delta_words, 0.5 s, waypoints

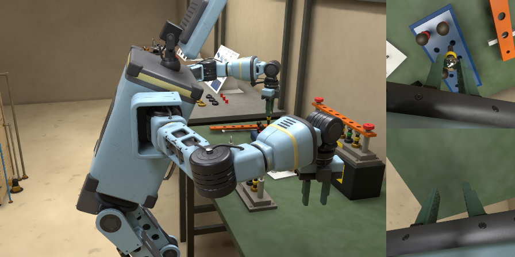R 322 550 909, 0 100 1, 100 0 7, 38. L 359 589 1765, 0 100 1, 54 0 84, 23. Base. Camera 731, 0 36 93, 100 0 0

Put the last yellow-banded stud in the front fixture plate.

R right 0 tipaway 0 L left 23 up 52 near 87 cw 13 close 23
